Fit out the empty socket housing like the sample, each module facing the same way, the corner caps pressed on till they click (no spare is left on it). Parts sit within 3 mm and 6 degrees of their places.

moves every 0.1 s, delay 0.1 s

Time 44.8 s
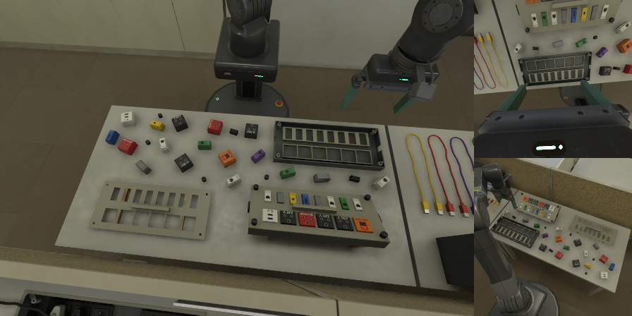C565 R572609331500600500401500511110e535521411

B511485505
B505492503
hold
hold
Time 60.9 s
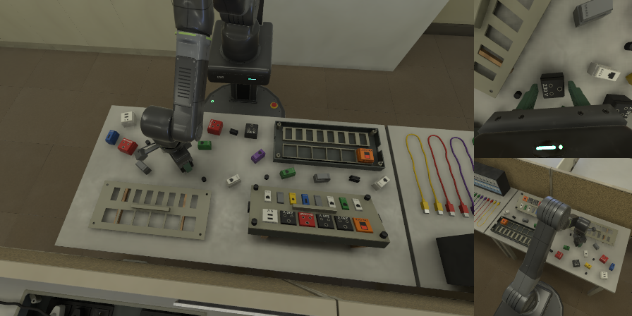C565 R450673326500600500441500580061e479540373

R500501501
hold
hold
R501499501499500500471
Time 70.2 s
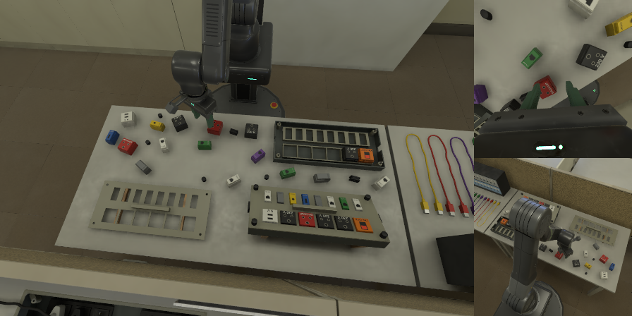C565 R467663360501600499422501563051e489522397

R449500511501525501500
R463503508500518501500
R476507505500511501500
R488506502500505501500
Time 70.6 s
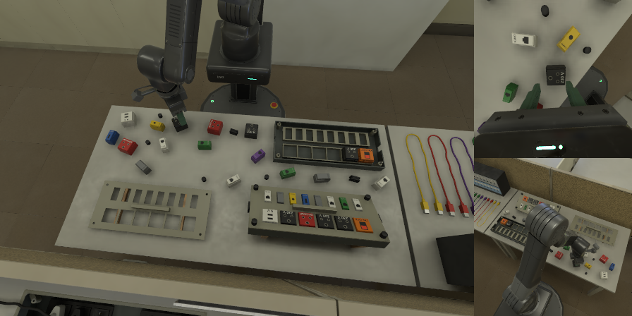C565 R444664365501600500453501588051e477524397

R496502500500502501500
hold
hold
R501500501500500500510
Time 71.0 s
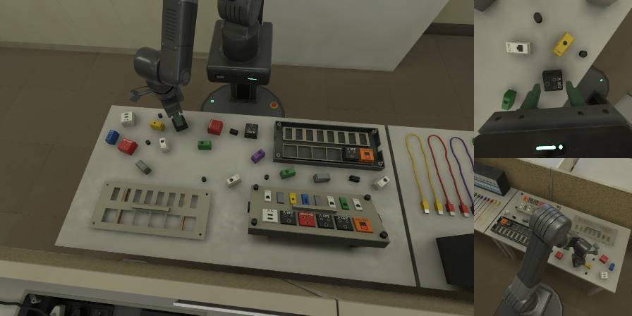C565 R442665365500600500456500590051e474525396

R502503501
R502511501
R501519500
R500519500
R500515501
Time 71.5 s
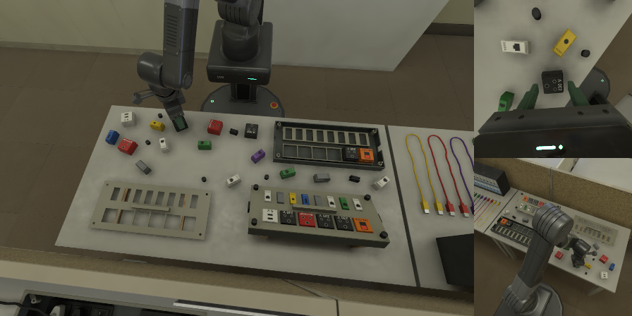C565 R443670365500600500456500590061e473528392

R501508501
R501502501
hold
hold
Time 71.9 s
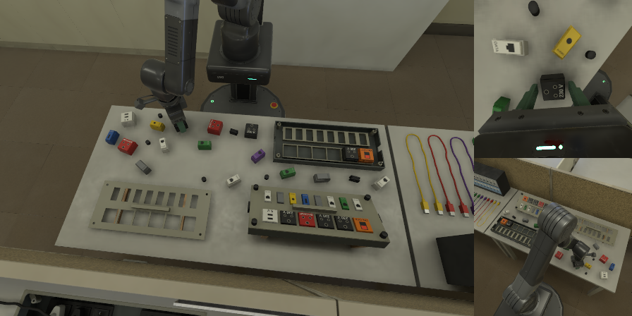C565 R443674365500600500456500590061e471530388

R500499500500500500471
hold
hold
hold
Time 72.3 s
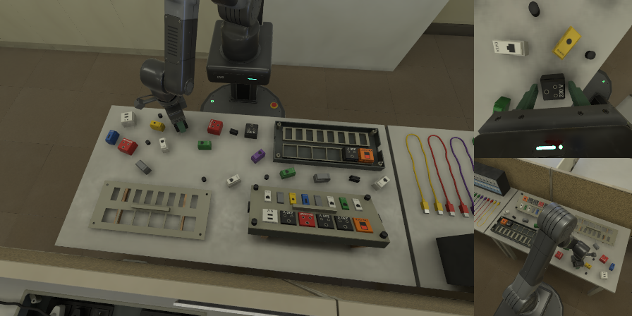C565 R442674365500600500456500590061e471530389

hold
hold
R501498501
R501492501
R501484501
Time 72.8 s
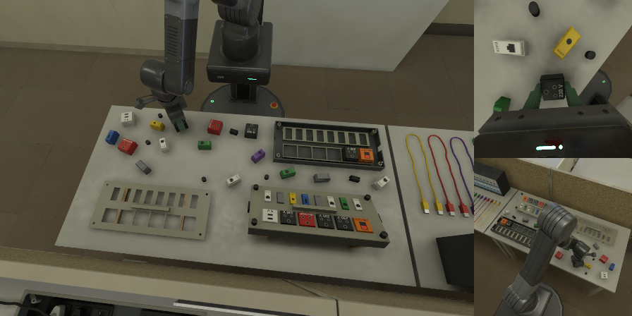C565 R442674365500600500456500590044e471530389

R502473501
R504466500
R514471497500502500500
R527482494500503500500
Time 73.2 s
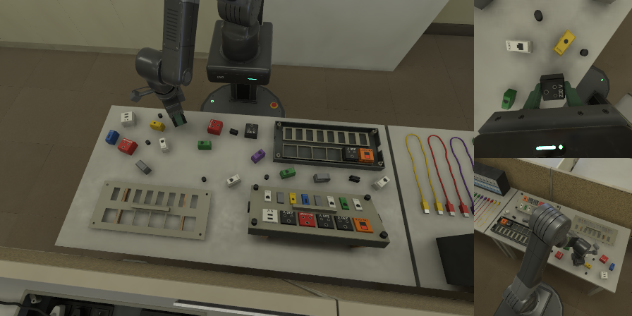C565 R443663365500600500456500590044e476524397

R543492490500505500500
R555498487500506500500
R562500485500507500500
R565500485500508499500
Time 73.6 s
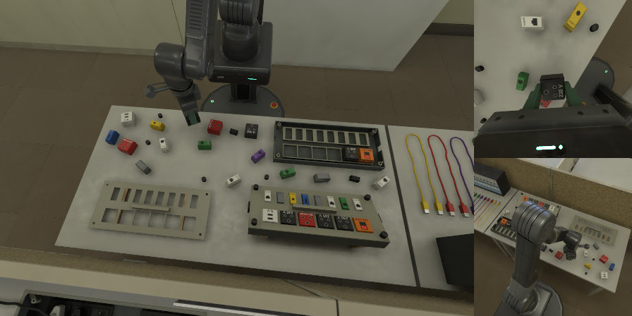C565 R460659361499600500462500593044e487520400

R565500485500508499500
R565500485499508499500
R566500484499507499500
R566499484500507499500
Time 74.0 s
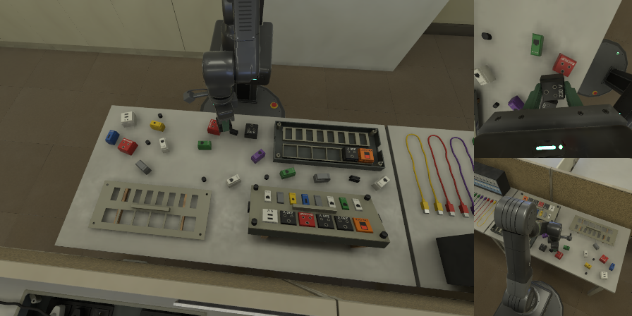C565 R488659354499600500474500596044e501520399

R565500484500508499500
R565500484500508499500
R565500484499508499500
R565500485499508499500
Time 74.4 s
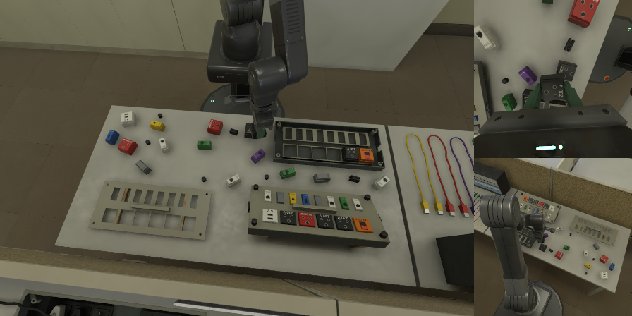C565 R516659347499600500485500599044e516523398

R565499484500508499500
R566500484500507499500
R566500484500507499500
R564500484500508499500
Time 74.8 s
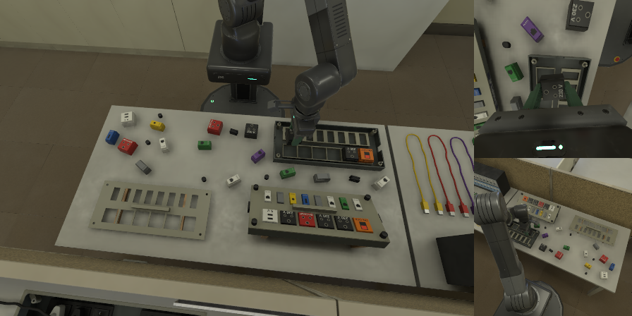C565 R544659341499600500496500600044e529527396

R559499485500508499500
R553500487500506499500
R540504491499504499500
R525509494499503499500
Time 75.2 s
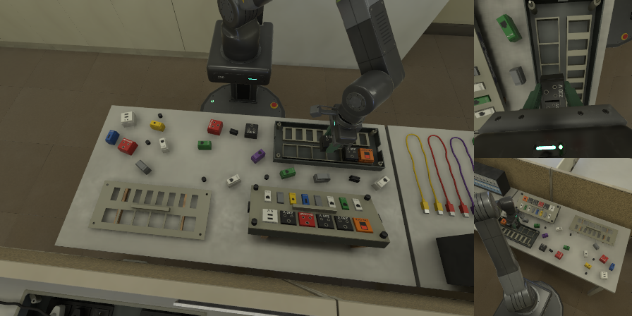C565 R570659335499600500507500600044e542534393

R512514497
R504517499500501500500
R500512501
hold
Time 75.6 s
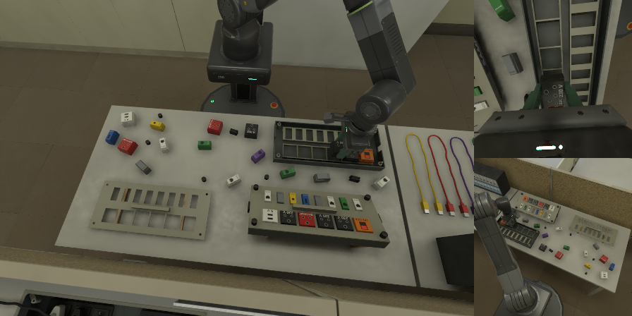C565 R577665333500600500510500600044e548540391

hold
hold
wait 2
R498499501
hold
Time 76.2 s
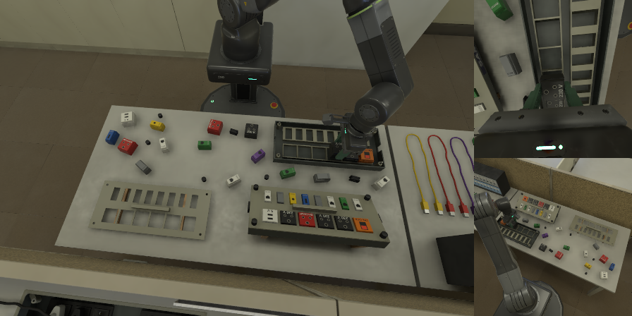C565 R577666333500600500510500600044e548540390

R498499501
hold
hold
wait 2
R500501501
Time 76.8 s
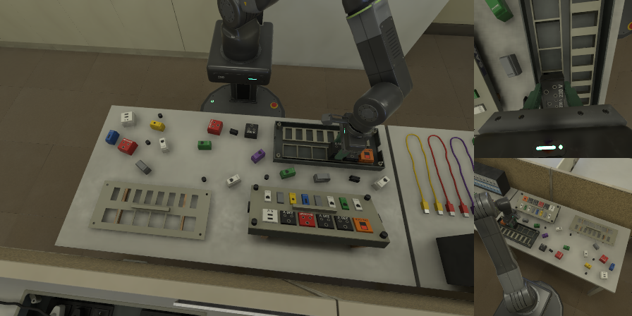C565 R577666333500600500510500600044e548540390

R500504501500499499500
R499505501
R499505501
R499504501
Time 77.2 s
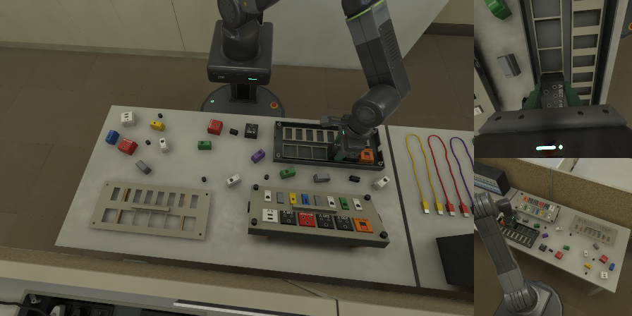C565 R577668333500600500509500600044e548541389

R500504501
R499504501
R499505501
R499505500
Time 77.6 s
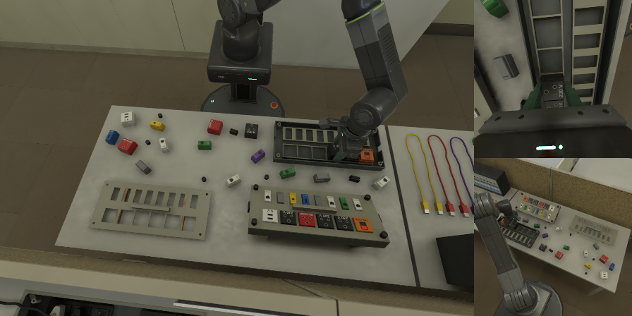C565 R577670333500600500509500600044e549542389

R499505501
R499505501
hold
hold
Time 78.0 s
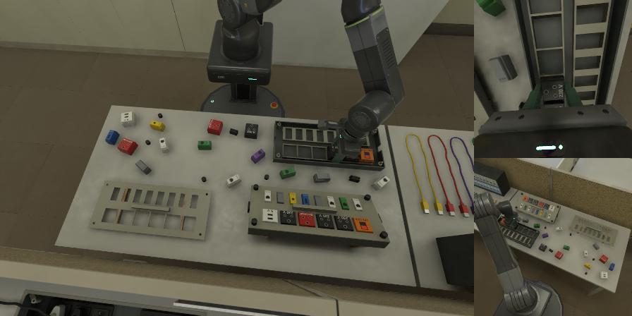C565 R577673333500600500509500600044e550544388

R500500501500500500514
R500500501500500500507
hold
hold
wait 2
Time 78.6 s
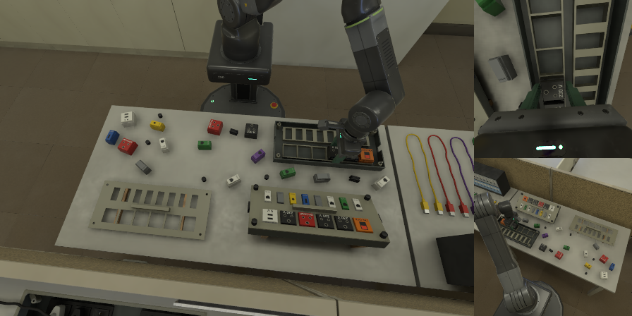C565 R577673333500600500509500600051e550544387

R499498500
R499492500
R499484501
R497478502500499500500
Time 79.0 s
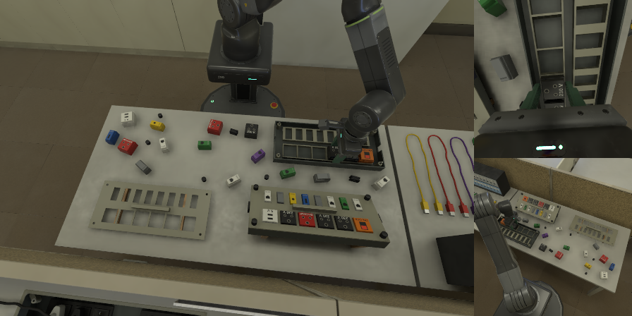C565 R577671333500600500509500600051e550543388

R493476503500498500500
R483481505500494500500
R471491509500489500500
R457498513500483500500
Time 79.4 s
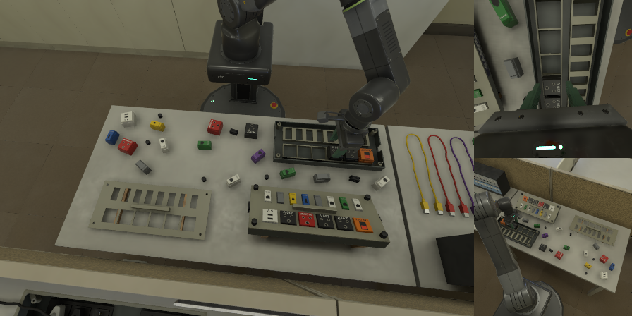C565 R572663334500600500502500600051e545537392

R446499516500479500500
R440499518500477500500
R438499518500476500500
R437500518500475500500
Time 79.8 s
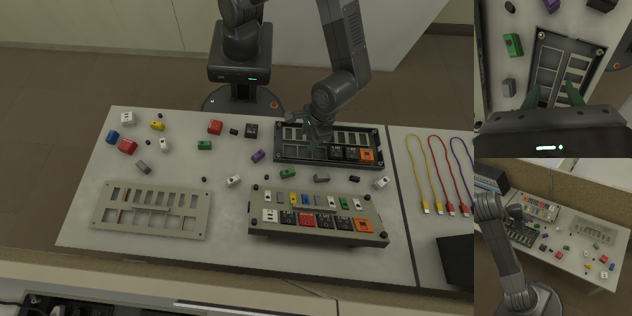C565 R549663341501600500471500596051e534530394

R437500519500475501500
R437500519500475501500
R437499519500475501500
R436499518500475501500
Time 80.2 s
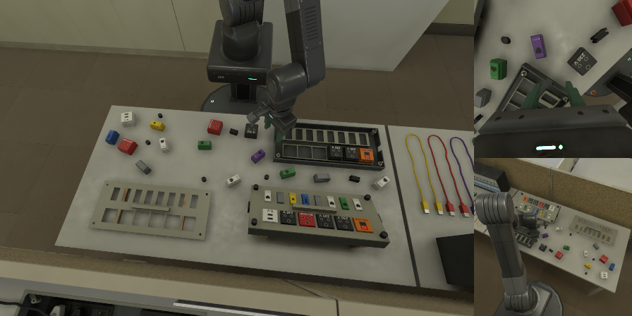C565 R522663348501600500438500579051e521525395

R437499518500475500500
R437500518500476500500
R437500518499476501500
R443500517500477501500
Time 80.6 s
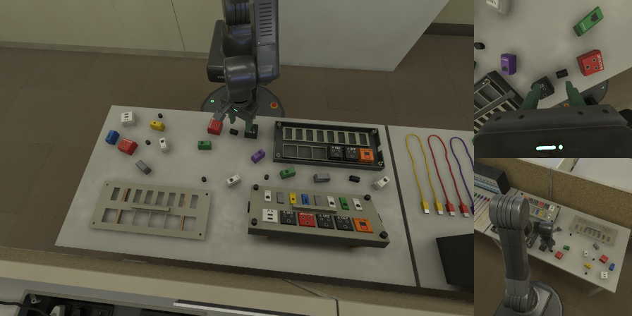C565 R495663356501600500414501551051e506522397

R451500515500480501500
R464503510500486501500
R477507506500491501500
R488506503
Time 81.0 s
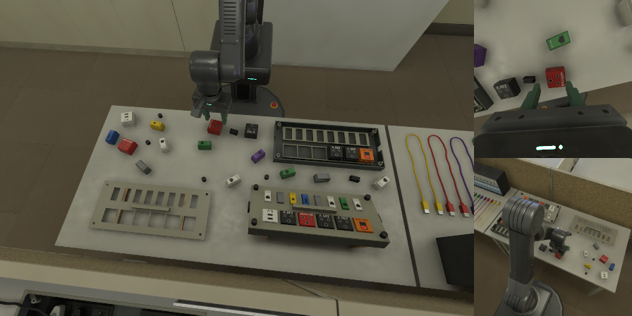C565 R476664361501600500404501528051e495521397

R496503501500499501500
hold
hold
R500499501
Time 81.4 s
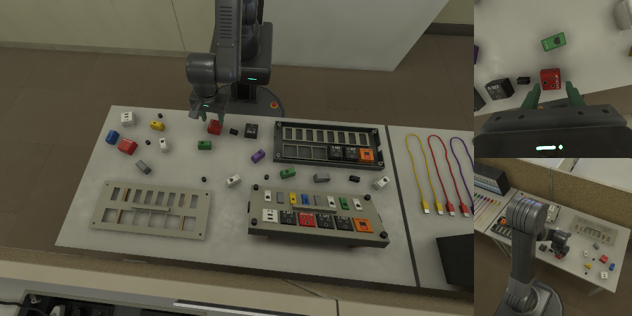C565 R474665362500600500403500525051e493523395

hold
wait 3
R503500499500499500510
R504503497
R503511497
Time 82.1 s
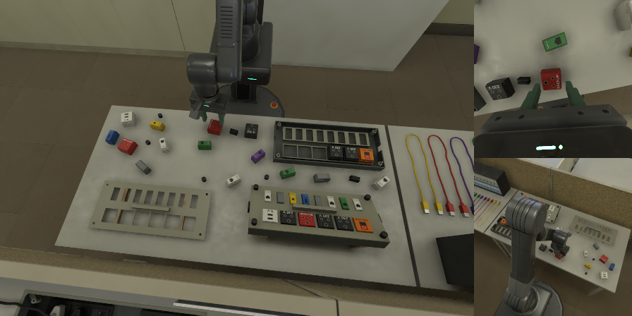C565 R475665361500600500403500525051e493522395

R501518499
R501519500
R501514501
R500507501
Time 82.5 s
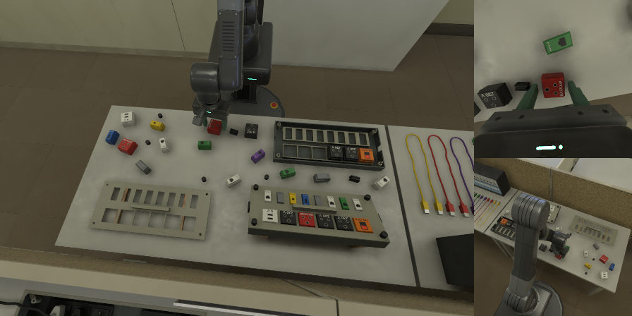C565 R475673361500600500403500525061e493527388

R500502501
hold
hold
R500499501500499500471
hold
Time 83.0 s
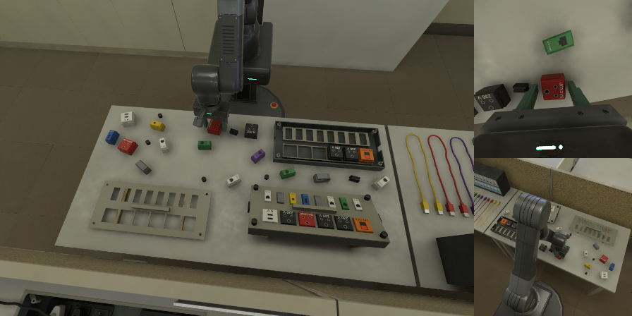C565 R475674361500600500403500524061e493528386

hold
hold
hold
hold
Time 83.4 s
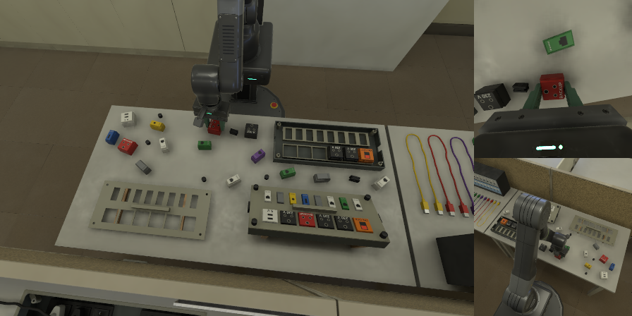C565 R475674361500600500403500524044e493528386

R500496501
R500489500
R501479500
R502468500500501500500
